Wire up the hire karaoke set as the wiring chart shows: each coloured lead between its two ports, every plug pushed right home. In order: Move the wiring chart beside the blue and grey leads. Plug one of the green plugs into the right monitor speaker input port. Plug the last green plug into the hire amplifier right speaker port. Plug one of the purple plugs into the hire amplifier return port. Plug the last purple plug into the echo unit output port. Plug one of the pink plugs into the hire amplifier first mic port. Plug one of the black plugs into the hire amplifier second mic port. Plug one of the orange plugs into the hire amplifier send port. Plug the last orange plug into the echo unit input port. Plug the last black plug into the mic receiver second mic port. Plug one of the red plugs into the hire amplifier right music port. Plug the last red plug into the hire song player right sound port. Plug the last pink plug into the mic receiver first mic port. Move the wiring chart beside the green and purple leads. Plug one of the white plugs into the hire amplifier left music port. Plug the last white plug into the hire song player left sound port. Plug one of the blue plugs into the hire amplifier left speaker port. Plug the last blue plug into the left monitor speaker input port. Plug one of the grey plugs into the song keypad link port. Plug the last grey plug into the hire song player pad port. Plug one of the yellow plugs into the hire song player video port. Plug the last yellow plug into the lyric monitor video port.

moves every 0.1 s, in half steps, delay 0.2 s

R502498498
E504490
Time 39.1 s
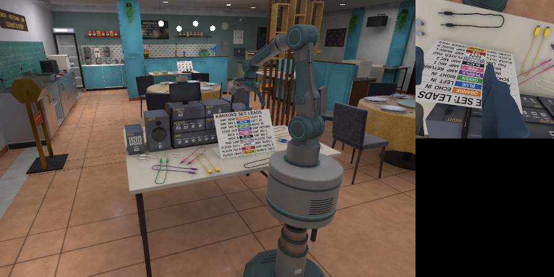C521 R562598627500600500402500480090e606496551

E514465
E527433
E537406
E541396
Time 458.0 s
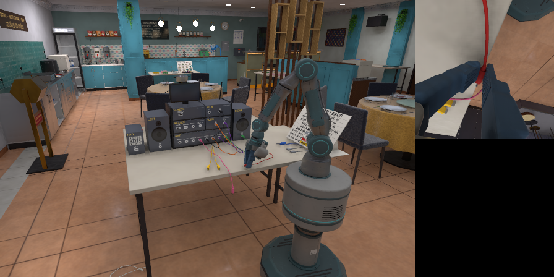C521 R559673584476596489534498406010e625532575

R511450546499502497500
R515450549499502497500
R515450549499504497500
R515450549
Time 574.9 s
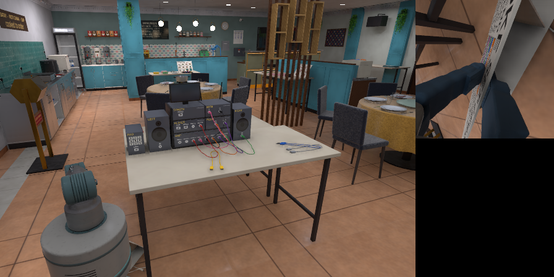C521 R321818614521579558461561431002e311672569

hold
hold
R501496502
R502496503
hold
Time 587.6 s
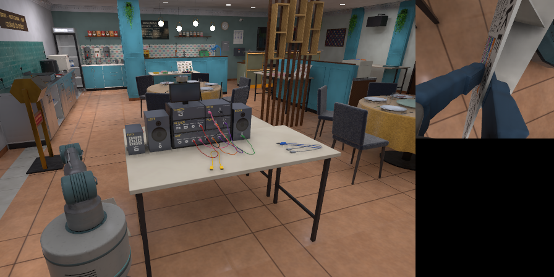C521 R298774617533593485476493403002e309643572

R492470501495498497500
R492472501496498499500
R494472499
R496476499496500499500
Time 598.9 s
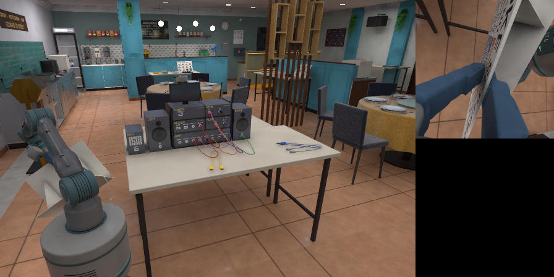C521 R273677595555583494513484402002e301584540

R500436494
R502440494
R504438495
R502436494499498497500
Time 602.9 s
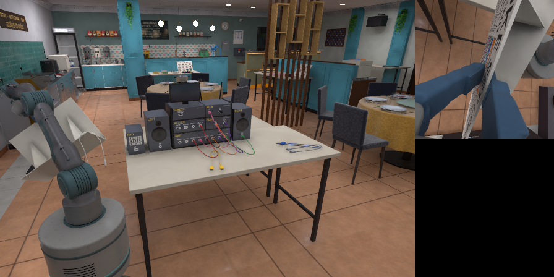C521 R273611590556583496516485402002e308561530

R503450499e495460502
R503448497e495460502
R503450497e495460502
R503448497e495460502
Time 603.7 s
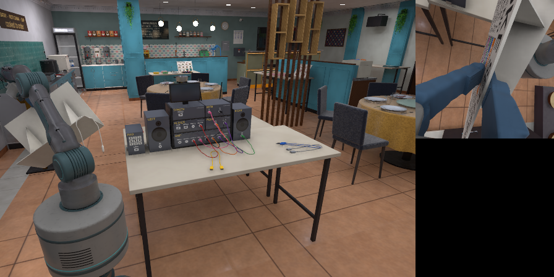C521 R273590590555583496516485402002e308541530

R503450497e495460502
R503456497e495460502
R503466497e497464503
R503478497
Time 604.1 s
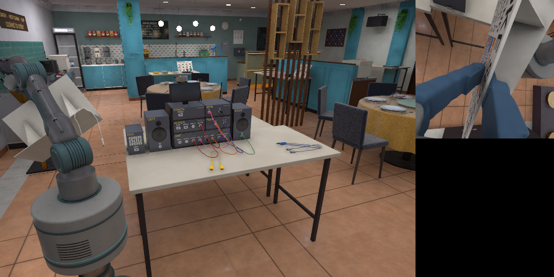C521 R273580590556583496516485402002e308531530

hold
hold
hold
hold
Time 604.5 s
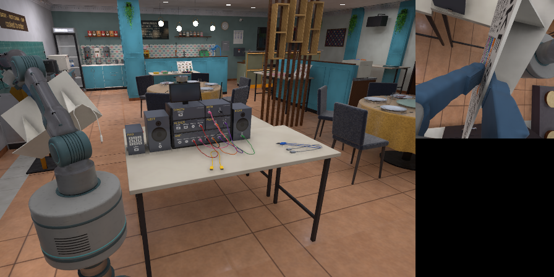C521 R273576590556583496516485403002e308525530

hold
hold
hold
hold
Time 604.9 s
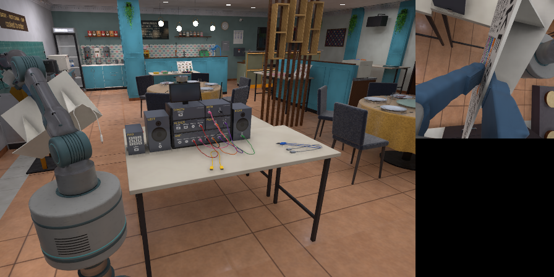C521 R273576590556583496516485402002e308526530

hold
hold
hold
hold
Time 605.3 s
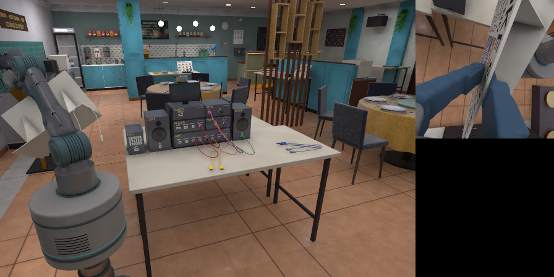C521 R273576590556583496516485402002e308526530

hold
hold
hold
hold
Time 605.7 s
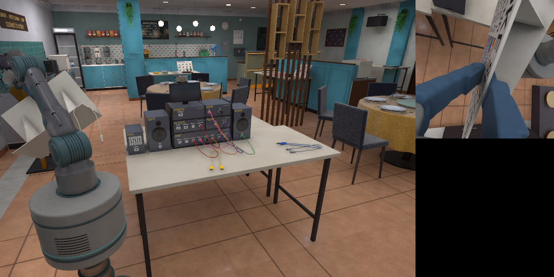C521 R273576590556583496516485402002e308526530

hold
hold
hold
hold
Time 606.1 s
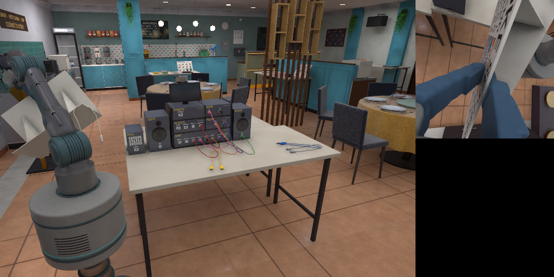C521 R273576590556583496516485402002e308526530

R511496500
R519496501501498498500
R525496501
R528494500
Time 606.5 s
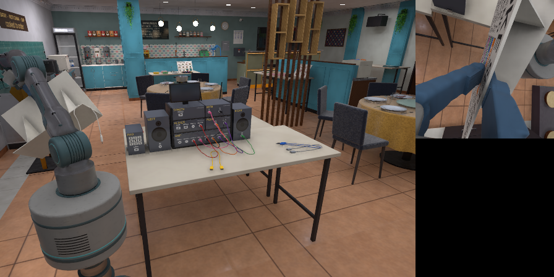C521 R274576591556583496516485402002e309525530

R535494503
R544496504
R550496504499498497500
R552494505
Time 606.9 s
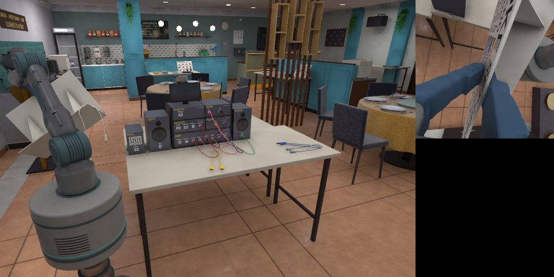C521 R280576591555583497517485403002e313522528

R555494507
R557496508499498497500
R556494505
R552494504
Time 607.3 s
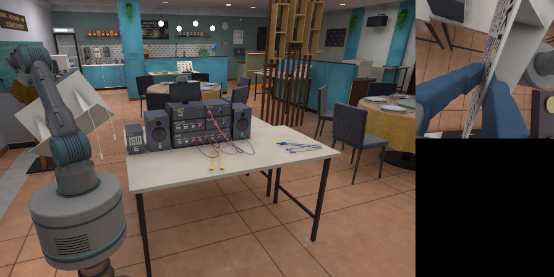C521 R290576593555583498518485403002e319517526

R554492505500500496500
R560492507500498496500
R562494506
R560494506501498498500
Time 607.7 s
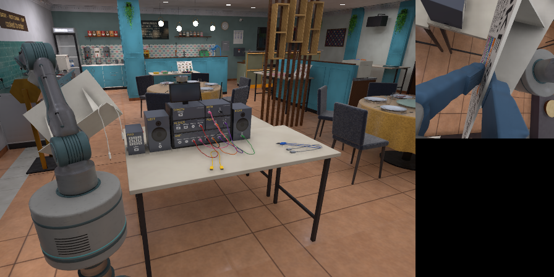C521 R301575595556583499520485403002e326513524

R560494508
R558492507
R554496506499500497500
R550500504499498497500
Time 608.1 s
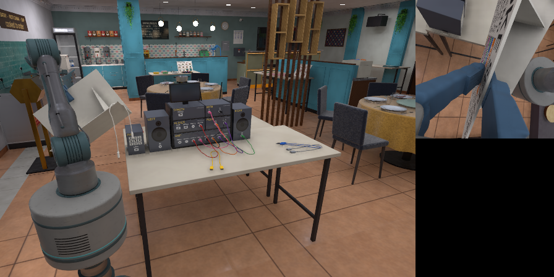C521 R314575597556583500521486403002e333509521

R549510502
R550518500
R550524500500500500500
R548526499
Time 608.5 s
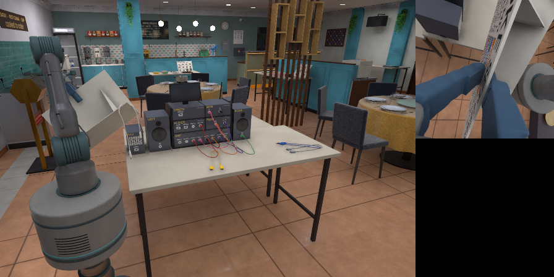C521 R324577598556583501522486403002e338507519

R542528499
R535530500499500497500
R529536504500500500500
R526542505501502503500
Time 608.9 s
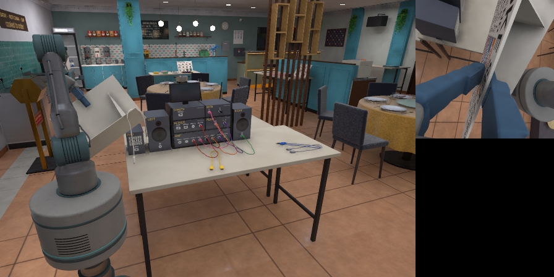C521 R333584599555584501522487403002e342505517

R527546503501502503500
R527544502
R529534503502500501500
R532522506503502503500
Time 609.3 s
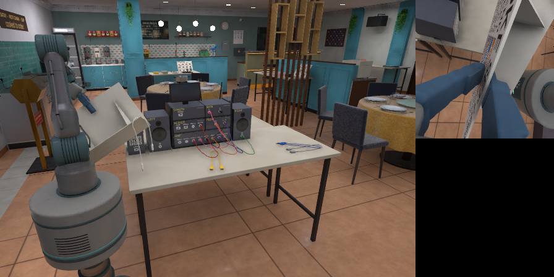C521 R339594600552586502522489403002e344505518

R544510508504502506500
R552502508506502506500
R556498508508502507500
R556498509506502506500
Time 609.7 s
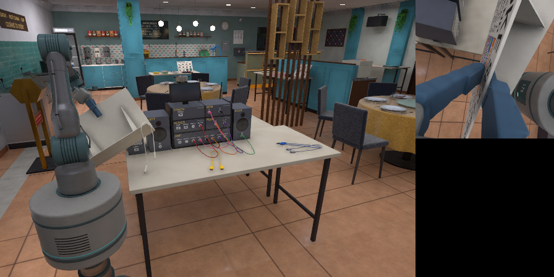C521 R347599602548588504522492403002e347505518

R551496510505502505500
R547496510505502505500
R549496510507502506500
R554498508507502506500
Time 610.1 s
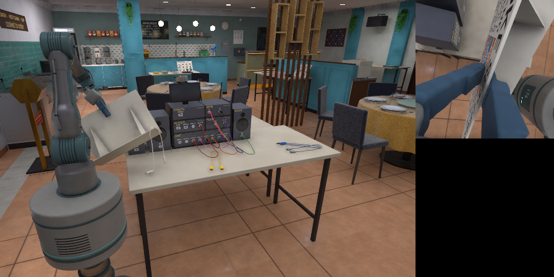C521 R358599604541591508521499402002e352503515

R555498509507502507500
R555498510507502507500
R553498509507502505500
R550498505507502505500
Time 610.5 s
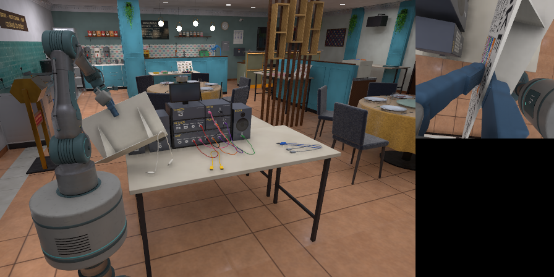C521 R369600607535593513520506402002e357502512

R548500502507502507500
R551502498509502509500
R553506495509502509500
R553508494509502509500
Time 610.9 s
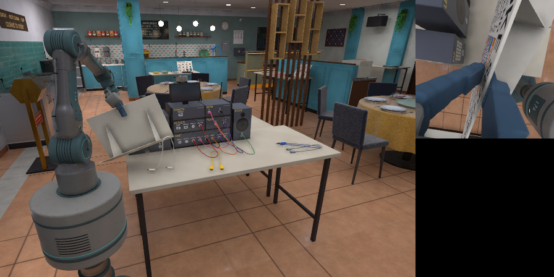C521 R379601608529594518518513402002e360501510

R547510493510500507500
R540510492510500506500
R540510489510502508500
R544510491510502510500
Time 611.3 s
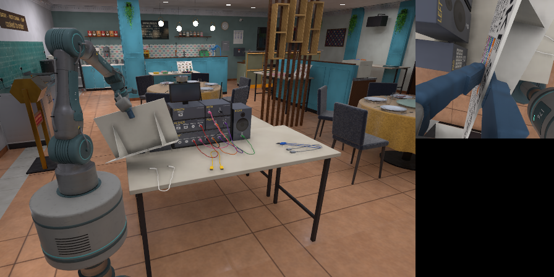C521 R390604608521594525517522404002e364501507

R542508492508500508500
R536504494506500504500
R530502494506502504500
R528504491506502504500
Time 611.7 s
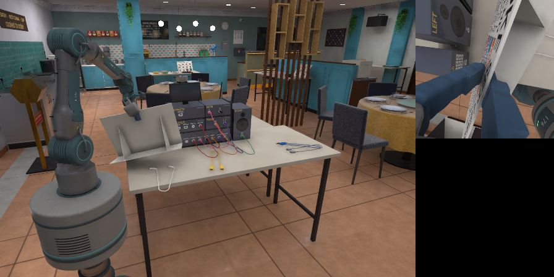C521 R399606607514594531515529406002e367500506

R520500491506500504500
R512498494
R504496496502502500500
R502498496
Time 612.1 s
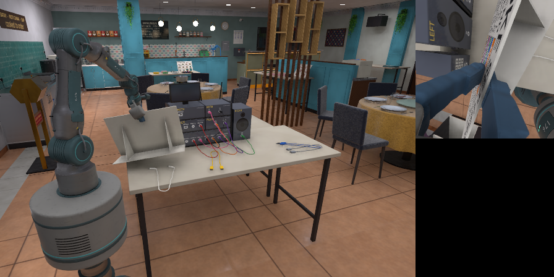C521 R404608606511593535513534407002e368500505

R502496496502500502500
hold
hold
hold
